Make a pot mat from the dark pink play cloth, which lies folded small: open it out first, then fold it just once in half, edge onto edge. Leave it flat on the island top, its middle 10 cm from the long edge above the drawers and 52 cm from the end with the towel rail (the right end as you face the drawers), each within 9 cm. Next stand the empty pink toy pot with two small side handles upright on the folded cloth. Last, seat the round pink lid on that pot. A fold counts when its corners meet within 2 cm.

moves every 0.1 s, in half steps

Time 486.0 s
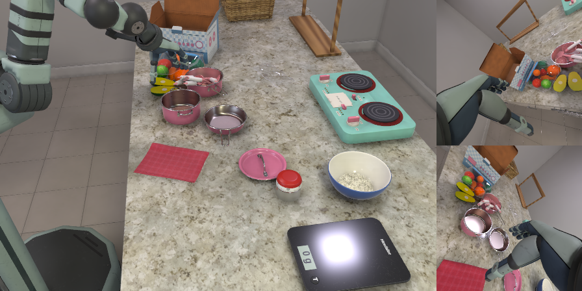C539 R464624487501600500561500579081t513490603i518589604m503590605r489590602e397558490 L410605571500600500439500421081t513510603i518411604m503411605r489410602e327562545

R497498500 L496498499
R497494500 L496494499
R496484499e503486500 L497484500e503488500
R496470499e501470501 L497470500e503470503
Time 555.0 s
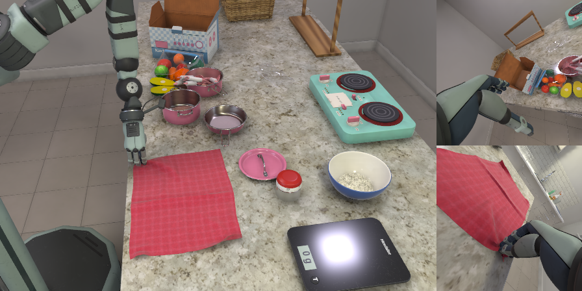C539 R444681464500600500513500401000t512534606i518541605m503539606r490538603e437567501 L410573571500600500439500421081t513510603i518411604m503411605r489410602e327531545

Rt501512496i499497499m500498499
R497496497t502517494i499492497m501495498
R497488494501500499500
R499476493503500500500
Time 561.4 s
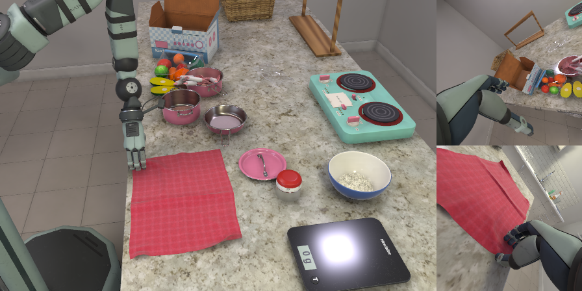C539 R443681464501600500513500401029t513518604i518559605m504560605r489560602e437567502 L410573571500600500439500421081t513510603i518411604m503411605r489410602e327531545

Rm500501500
Ri500501500
R496500501501500501500t500500501m499501501
Ri500502501
hold
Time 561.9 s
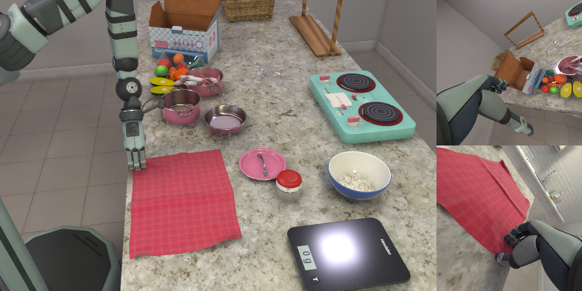C539 R443681464500600500513500401029t513519605i517560605m503560605r489560602e437567501 L410573571500600500439500421081t513510603i518411604m503411605r489410602e327531545

hold
R497502500m500501500
Rt500504500i500497500m501497500r500497500
Rt500506500i500494500m501494500r500494500
Rt500507500i500493500
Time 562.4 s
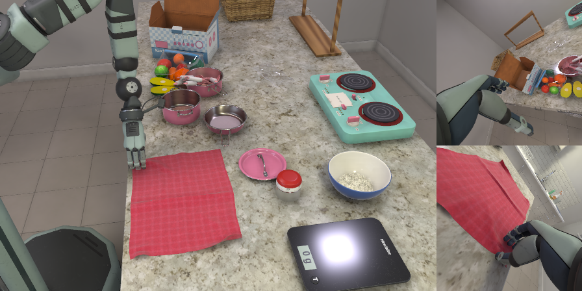C539 R443681464500600500513500401026t513520605i517559606m503558606r489558602e437567501 L410573571500600500439500421081t513510603i518411604m503411605r489410602e327531545

Rt500507500i500493500m500494500r500494500
Rt500508499i500493499m500494499r500494500
Rt500509499i500493500m500494500r500494500
Rt500510499i500494500m500495500r500494500
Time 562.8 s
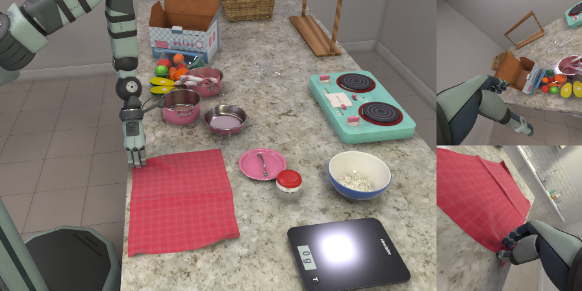C539 R443681465500600501514501401013t513524606i517549606m504550605r489549603e437566501 L410573571500600500439500421081t513510603i518411604m503411605r489410602e327531545

Ri500495500m500495500r500494500
Rt500508499i500493500m500495500r500494500
Rt500507499i500494499m500495500r500494499
Rt500508499i500494499m500495500r500494499
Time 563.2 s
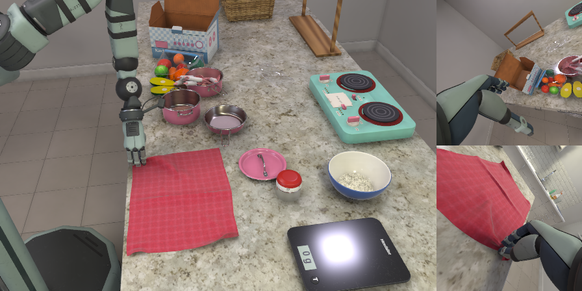C539 R443681465500600501513501401002t512530605i517544606m504545606r489543603e437566501 L410573571500600500439500421081t513510603i518411604m503411605r489410602e327531545

Rt500508500i500495499m500494500r500495500
Rt500509499m500494500
Rt500510498i500498499m500498499
Rt501513496i499494498m500496498
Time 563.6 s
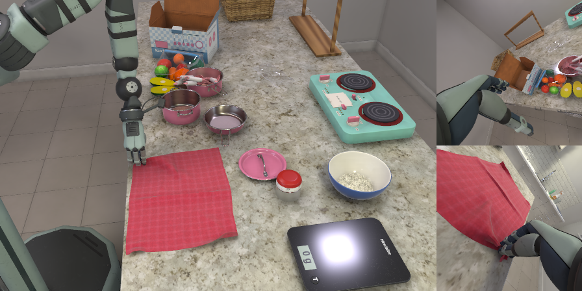C539 R443681464500600501513501401000t512532606i518543606m503541606r489538603e437566501 L410573571500600500439500421081t513510603i518411604m503411605r489410602e327531545

Rt501518495i499491497m500495498
R496502499t502520494i499489496m500493497
R497496497m501494497
R497486494503500500500
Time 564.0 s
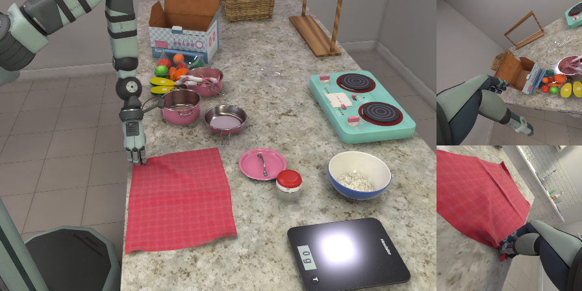C539 R443680464500600501513501401000t513533606i519543606m503540606r489538603e437566501 L410573571500600500439500421081t513510603i518411604m503411605r489410602e327531545

R499474493t501519494m501494498
R496470493503500500500m501494497
R497474494503500500500
R496480496t501520494i498489496
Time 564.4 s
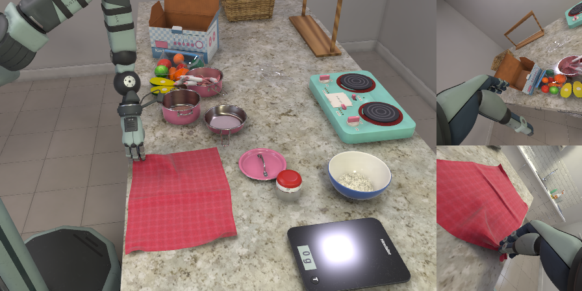C539 R443675463500600503513503401000t513533606i519542606m504540606r489538603e435560498 L410573571500600500439500421081t513510603i518411604m503411605r489410602e327530545

hold
hold
Ri496490496
hold
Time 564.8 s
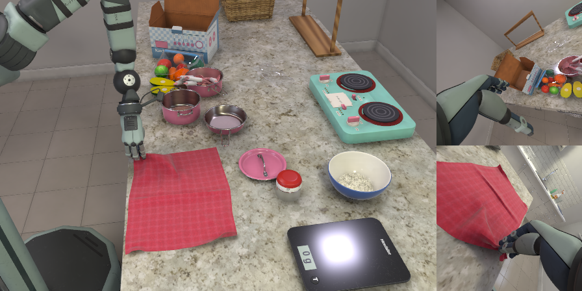C539 R443674463500600503513503401000t513534606i520542606m504540606r489538603e435559497 L410573571500600500439500421081t513510603i518411604m503411605r489410602e327531545

hold
hold
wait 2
R499488493
R500474486503500500500
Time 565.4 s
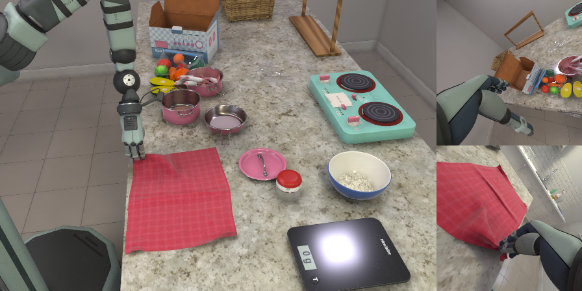C539 R443674462500600503513503401000t513534606i519542606m504540606r489538603e435558496 L410573571500600500439500421081t513510603i518411604m503411605r489410602e327530545

R500454472506500500500
R501438456510500501500
R503428438513500501500
R504428425517500503500
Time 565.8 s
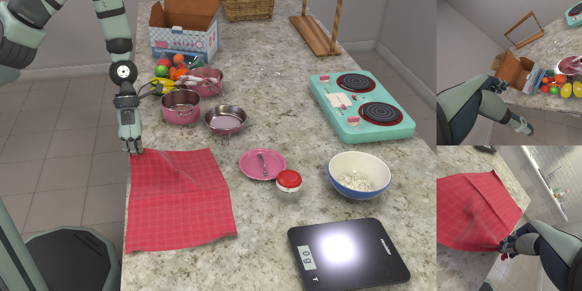C539 R445662454499600509513509401000t513534606i519542606m504540606r489538603e429545483 L410573571500600500439500421081t513510603i518411604m503411605r489410602e327530545

R505438412521500501500e447438411
R507452402525500503500e456458439
R508466395525500503500e479484456
R511480392525500503500e503506455
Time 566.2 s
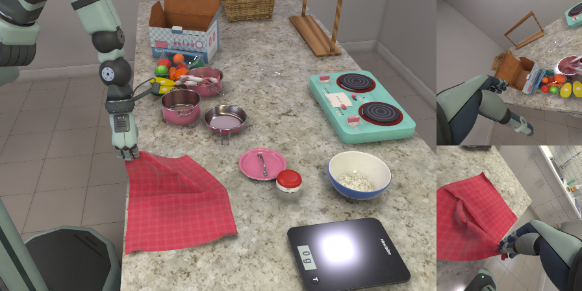C539 R447652435497596526513526404000t513534606i519542606m504541606r489538603e421536468 L410573571500600500439500421081t513510603i518411604m503411605r489410602e327531545

R509500391525500503500e529530445
R509518388525500503500e548552435
R507536394524500501500e556572429
R505552404521500501500e555590425
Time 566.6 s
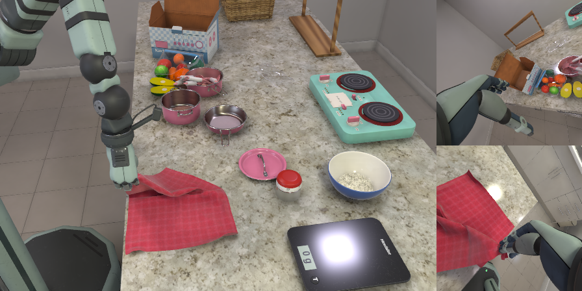C539 R450655413494590543512544411000t513534606i519543606m504541607r489538603e429545455 L410573571500600500439500421081t513510603i518411604m503411605r489410602e327530545

R502568418518500501500e551604426
R503580432516500501500e541610428
R501582448514500500500e522600429
R501574459510500499500e510586442
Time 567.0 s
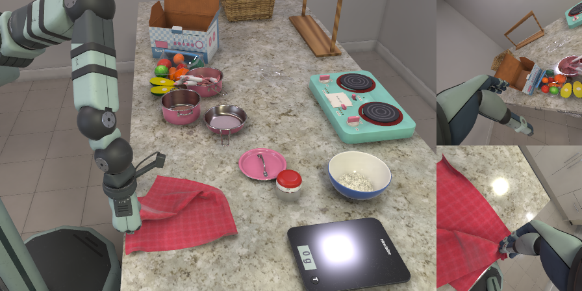C539 R451671399492584554511555417000t513534606i519543606m504541607r489538603e438566440 L410573571500600500439500421081t513510603i518411604m503411605r489410602e327530546

R500556472507500499500e503566460
R499534482e500544475
R497514492e500524486
hold
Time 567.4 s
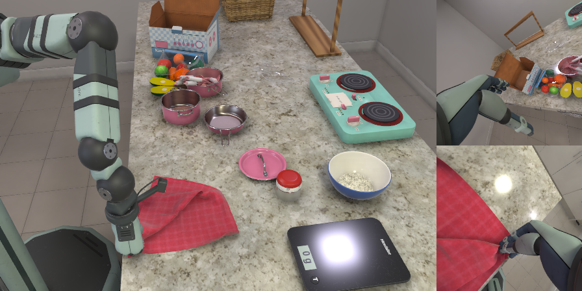C539 R452679394492582557511557419000t513534606i519543606m504541607r489538603e438576434 L410573571500600500439500421081t513510603i518411604m503411605r489410602e327531545

hold
hold
hold
hold
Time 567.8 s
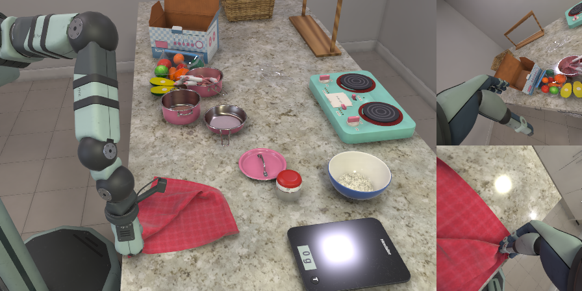C539 R452679394492582557511557419000t513534606i519543606m504541607r489538603e438576434 L410573571500600500439500421081t513510603i518411604m503411605r489410602e327530546

R500498500
hold
hold
hold
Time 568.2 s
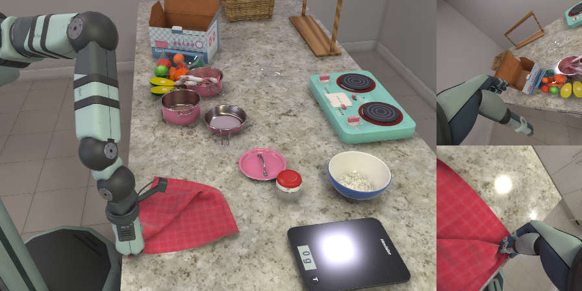C539 R452679394492582557511557419000t513534606i519543606m504541607r489538603e438576434 L410573571500600500439500421081t513510603i518411604m503411605r489410602e327530545

R497498500497500500500t501516495i498491496m500495497r500502500
R496498499493500499500t500504498i499500499m499504499r499509501
R497496497484500499500t500491499i499511501m500512500r499516500
R497494494477500497500t500487499i499511500m500514500r499516500
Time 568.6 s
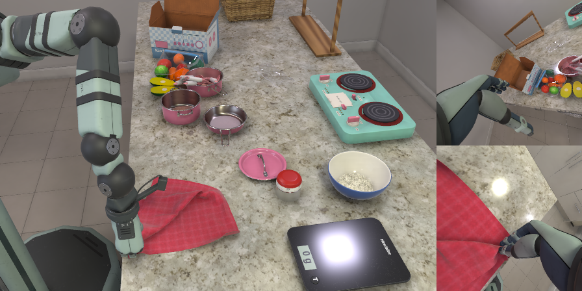C539 R452679394493586550512551415003t512531605i518545606m503548606r488549603e439575436 L410573571500600500439500421081t513510603i518411604m503411605r489410602e327530545

R499496490472500497500t501486498i499517499m501513499r501512500
R497500486467500496500t500491499i499510498m500508499r501507499
R499500482465500496500t500497499i500506499m500504499
R500500480465500496500
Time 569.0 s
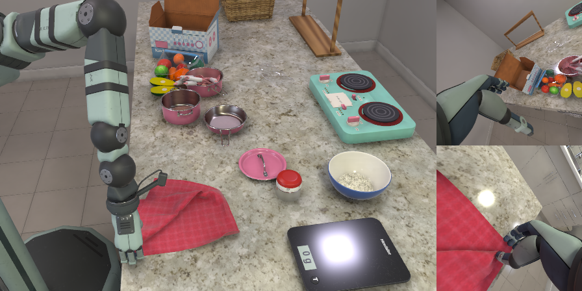C539 R453679390496596529513529405025t513521604i518558605m503558605r489558602e441572443 L410573571500600500439500421081t513510603i518411604m503411605r489410602e327530545

R499500482465500496500
R497500483465500496500
R497498483465500496500
R499494484465500496500
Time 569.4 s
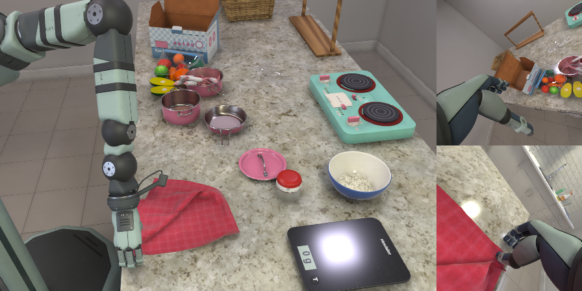C539 R453679385499600504514504401025t513521604i518558605m503558605r489558602e443573448 L410573571500600500439500421081t513510603i518411604m503411605r489410602e327530545

R500482486470500496500
R500466489477500497500
R499452499489496497500
R499448513499488499500
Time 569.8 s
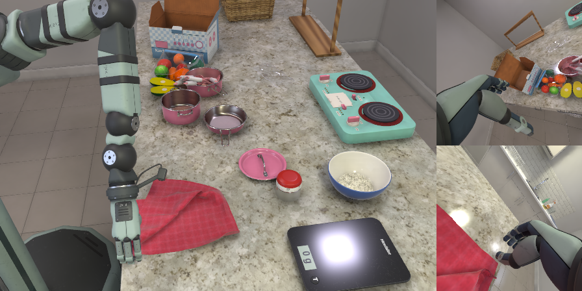C539 R454672384502600491516491402025t513521604i518558605m503558605r489559602e444572453 L410573571500600500439500421081t513510603i518411604m503411605r489410602e327530545

R499460530503478500500
R500476542507472501500
R500486551507466501500
R502488552507464501500
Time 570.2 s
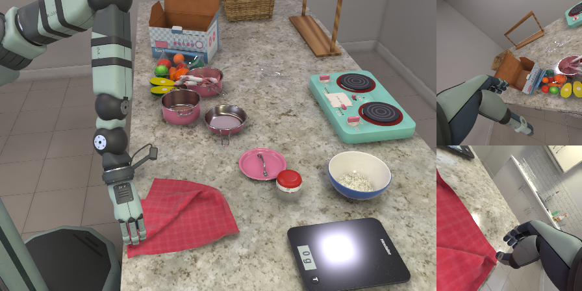C539 R454667393502600495537494407025t513521604i518558605m503558605r489559602e443565459 L410573571500600500439500421081t513510603i518411604m503411605r489410602e327530545

R500490554507464501500
R500490554507466504500
R502492555506466503500
R502494555506464503500
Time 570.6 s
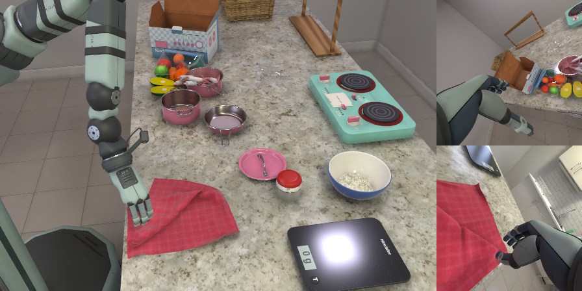C539 R455666405501600499559499419025t513521604i518558605m503558605r489559602e441561462 L410573571500600500439500421081t513510603i518411604m503411605r489410602e327530545

R502500555504464501500
R502504555504464501500
R502506558503464500500
R502504558503464500500
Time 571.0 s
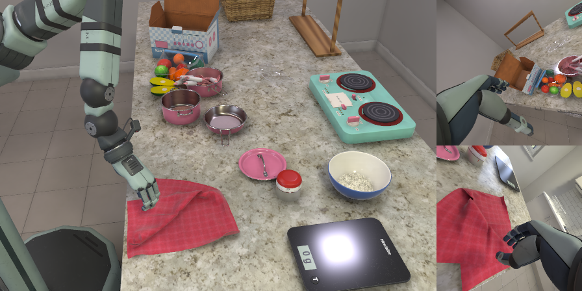C539 R455667417499600501578501437025t513521604i518558605m503558605r489559602e440559463 L410573571500600500439500421081t513510603i518411604m503411605r489410602e327530545

R502504558501464501500
R502506558500464500500
R500506557500464500500
R502506555503464500500e494496483
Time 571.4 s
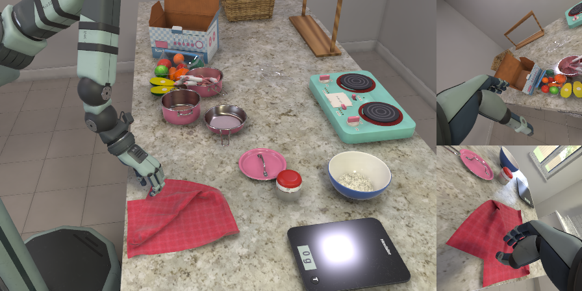C539 R456668429498600500591502459025t513521604i518558605m503558605r489559602e440558462 L410573571500600500439500421081t513510603i518411604m503411605r489410602e327530545

R503506557503464500500e494496483
R502508555501464501500
R500514551501468501500
R499522544501472501500
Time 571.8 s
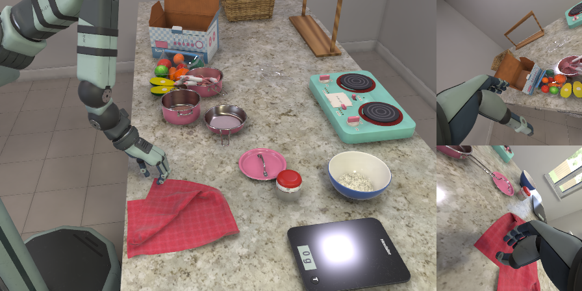C539 R456671440497600501598503482025t513521604i518558605m503558605r489559602e439558460 L410573571500600500439500421081t513510603i518411604m503411605r489410602e327531545

R499526530500482500500
R499526513500492500500
R497516503
hold
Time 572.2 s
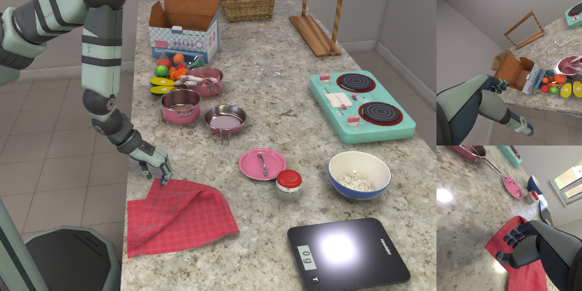C539 R457675443497600501599503488025t513521604i518558605m503558605r489559602e441562457 L410573571500600500439500421081t513510603i518411604m503411605r489410602e327531545

hold
hold
R497498500
R497502500t500497500i500503500m500502500r500502500
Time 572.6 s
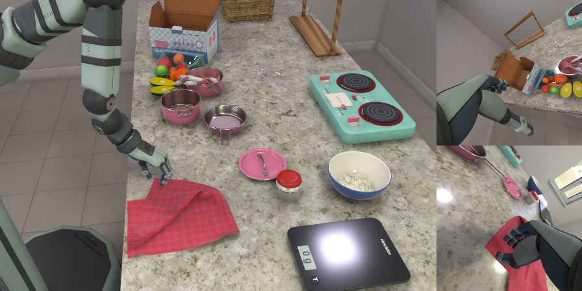C539 R457675443497600501599503488025t513521604i518558605m503558605r489559602e441562457 L410573571500600500439500421081t513510603i518411604m503411605r489410602e327531545

R501512499500500497500m500503500
R506522497499502496500
R504528499499502496500
R503526500r500501500
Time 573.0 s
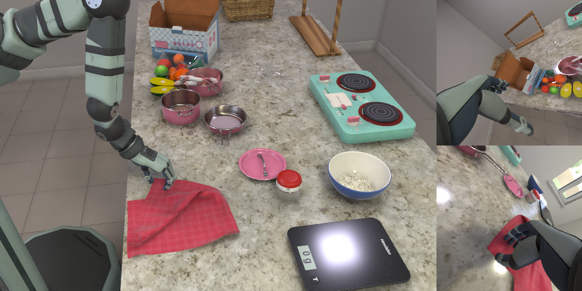C539 R458680443499600500599501487030t513518604i518561605m503561605r489560602e442566455 L410573571500600500439500421081t513510603i518411604m503411605r489410602e327531545

R500516500
R496508499
R496504499i500502501m500501501
Ri500502501
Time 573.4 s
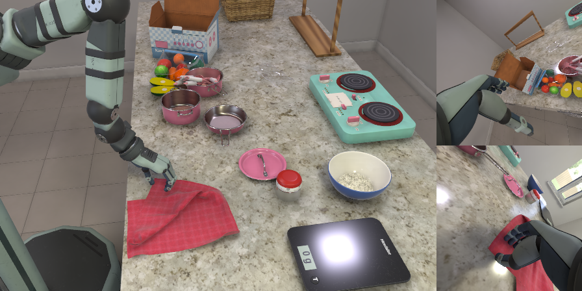C539 R458681443501600500599499487029t513518604i518559605m503560605r489561602e443567454 L409573571500600500439500421081t513510603i518411604m503411605r489410602e327531545

R496502499i500502501
Ri500503501
hold
R496502499i500504501m500501501
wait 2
R496502499500500500500
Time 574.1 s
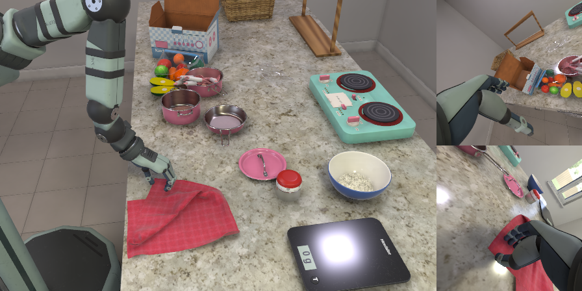C539 R458681443500600500599500487030t513518604i517560606m503560605r489561602e443567454 L410573571500600500439500421081t513510603i518411604m503411605r489410602e327531545

R496504499500500497500
Ri500503500m500501500
hold
hold
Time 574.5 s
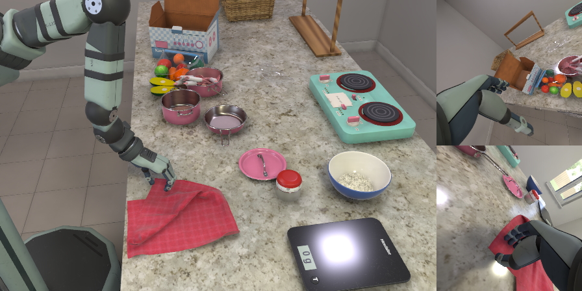C539 R458681443502600500599498487030t513518604i517561605m503560605r489561602e443568453 L410573571500600500439500421081t513510603i518411604m503411605r489410602e327531545

hold
Ri501503500
R496502499500500500500
hold
R496502499499500499500t500500501m500502501
Rt500502500i500499500m500499500r500498500
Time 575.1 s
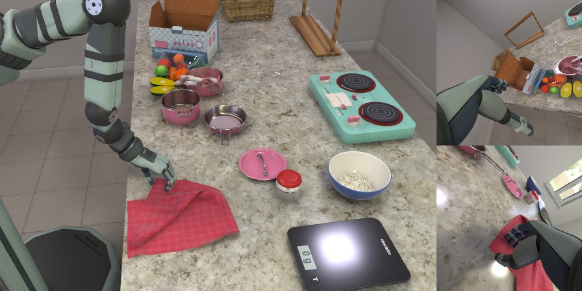C539 R458681443503600500599497487032t513518604i518563605m503561605r489561602e443568452 L410573571500600500439500421081t513510603i518411604m503411605r489410602e327531545

Rt500507499i499495499m500498499r500495500
Rt501511498i499493499m500496499
Ri499494499
Rt500497501i500501501m500502501r500504500
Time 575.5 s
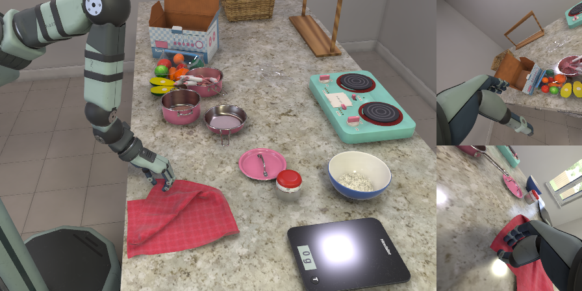C539 R458681443503600500599497487018t513527603i517557604m503557604r489557602e443568452 L410573571500600500439500421081t513510603i518411604m503411605r489410602e327531545

R499502499501500501500t499491502i500503501
R497502500501500504500t499488502i500505501m500504501
R496502499t499489502m500503501
Rt499490501i501504501m500503501
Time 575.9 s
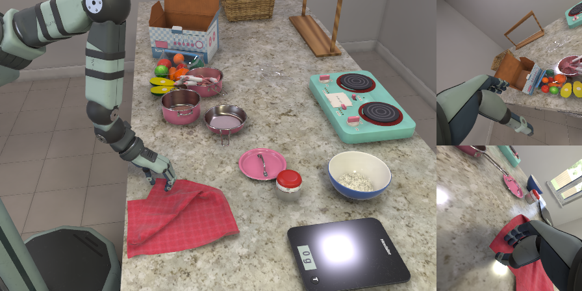C539 R458681443501600500599499487029t513519605i517560605m503560605r489561602e443567453 L410573571500600500439500421081t513510603i518411604m503411605r489410602e327531545

R496502499t500492501
hold
R496502499
Rt500497500i500501500
R496500499t500498500
Rt500499499
Rt500501499
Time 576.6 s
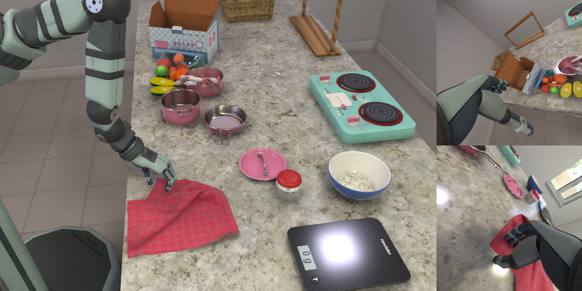C539 R458681443501600500599499487036t512513605i518562606m504561605r489561602e443567453 L410573571500600500439500421081t513510603i518411604m503411605r489410602e327531545

Rt500504500
Rt500504500
Ri500500499
Ri500498500m500498500r500499500
R497502500t500505500i500495500m500495500r500496500
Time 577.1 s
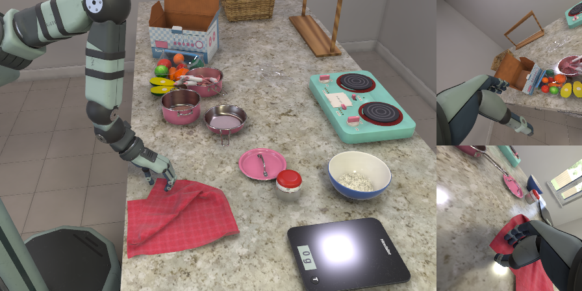C539 R458681443501600500599499487032t513517605i518562605m504561605r489561602e443567453 L410573571500600500439500421081t513510603i518411604m503411605r489410602e327531545

R499502499t500505500m500495500
Rt500505500i500495500m500495500r500496500
R500502497t500506500i500495500m500495500r500496500
Rt500506500i500495500m500495500r500496500
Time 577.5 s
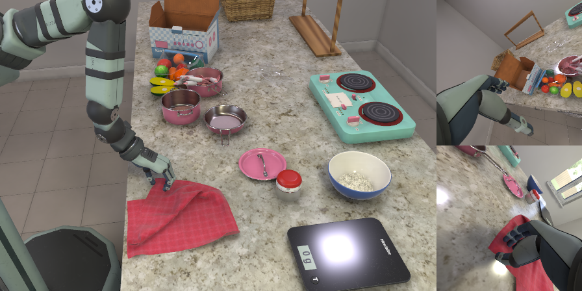C539 R459681443501600500599499487023t513520605i518556605m504555605r489556602e443567453 L410573571500600500439500421081t513510603i518411604m503411605r489410602e327531545

R501502499t500506500i500495500m500495500r500496500
R503502497t500508499i500494500m500495500r500496500
Rt500509499i500494500m500495500r500496500
R503502497t500509499i500494500m500495500r500496500
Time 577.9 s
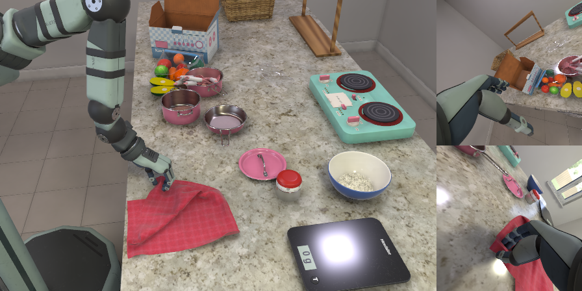C539 R459681443501600500599499487012t512524605i518549606m504549605r489551602e443567454 L410573571500600500439500421081t513510603i518411604m503411605r489410602e327531545

Rt500507500i500494500m500495500r500496500
R499502499t500506500i500494500m500495500r500496500
R499502499t500507500i500494499m500495500r500495500
Rt500508499i500494498m500495500r500495500
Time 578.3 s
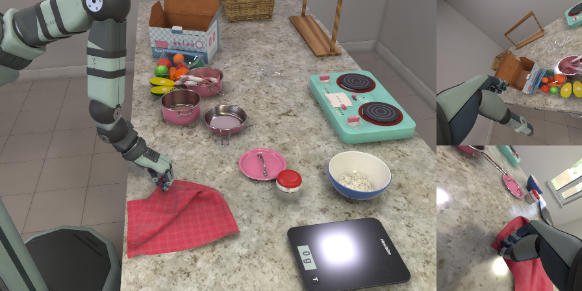C539 R460681443501600500599499487001t512529606i518543606m504543606r489547602e443567454 L410573571500600500439500421081t513510603i518411604m503411605r489410602e327531545

R501504499t500509499m500495500r500495500
Rt500511499r500495500
Ri499501500m500499499r500495500
Rt501513496i499498499m500497498
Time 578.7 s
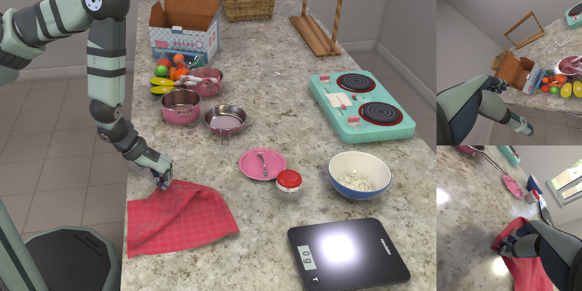C539 R460680443501600500599499487000t512530607i518541605m503540606r489541602e443567454 L410573571500600500439500421081t513510603i518411604m503411605r489410602e327531545

Rt502518495i499493498m500495498
Rt502520494i499491497m500494498
R500502497
R500496497
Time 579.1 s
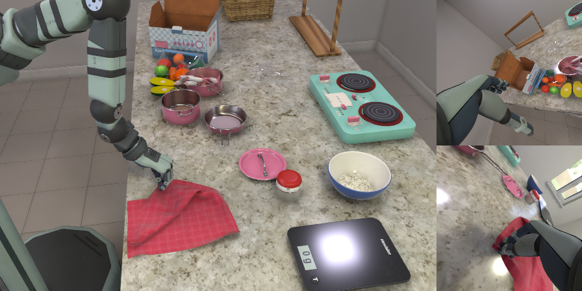C539 R460680443501600500599499487000t512532606i518540605m502539606r489539602e443567454 L410573571500600500439500421081t513510603i518411604m503411605r489410602e327531545

R500486497500500503500i499492497
R501472496
R500462494500500503500t502519494m502495497
R500466497500500503500
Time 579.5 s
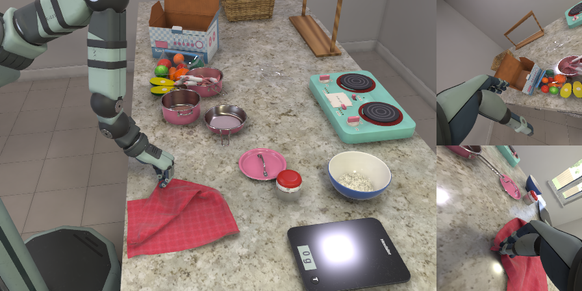C539 R461676442499600500599501487000t512533606i518540605m502540606r489539602e441562458 L410573571500600500439500421081t513510603i518411604m503411605r489410602e327531545

R500476497500500503500
R497486497
hold
R499498499
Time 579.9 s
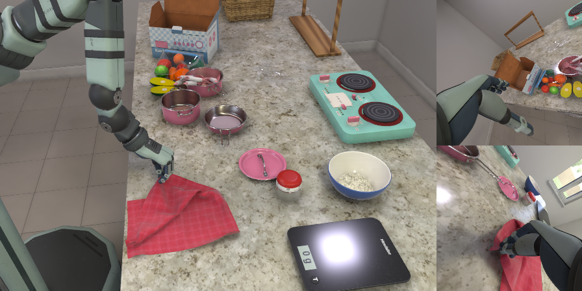C539 R461673441497600500599503487000t512533606i518540605m504540607r489539602e440559460 L410573571500600500439500421081t513510603i518411604m503411605r489410602e327531545

hold
hold
R500492497501504501500
R506484491501508504500
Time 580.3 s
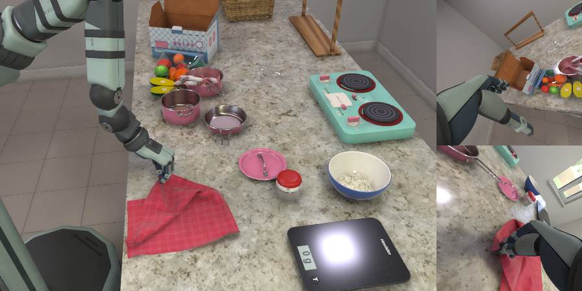C539 R462673441497600501599503486000t512533606i518540605m504540607r489539602e440559461 L410573571500600500439500421081t513510603i518411604m503411605r489410602e327531545

R515472482503514506500
R523464474503518508500
R531458466504526510500
R535458462506530511500
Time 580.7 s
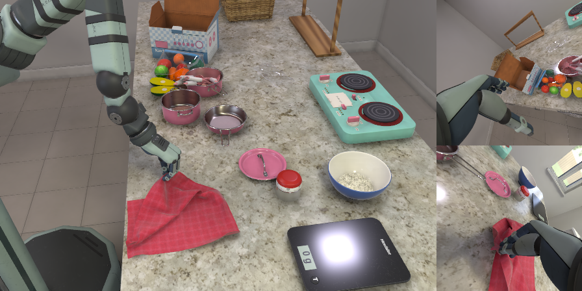C539 R466667438492600503597508476000t512533606i518541605m504540607r489539602e438554466 L410573571500600500439500421081t513510603i518411604m503411605r489410602e327531545

R538462459506532514500
R539468457507530516500
R539474455509530514500
R539478455510530513500
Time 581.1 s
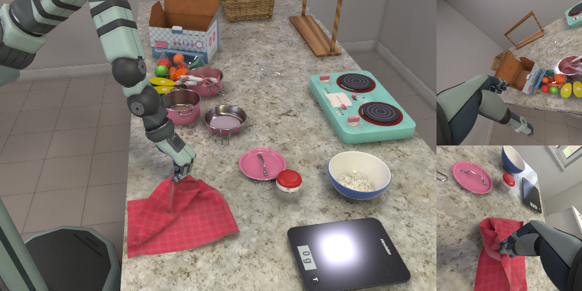C539 R475659428483598512586521454000t512533606i518541605m504540607r489539602e437552467 L410573571500600500439500421081t513510603i518411604m503411605r489410602e327531545

R539484455510532513500
R539490457513530513500
R538498456513530513500
R538506456511530511500
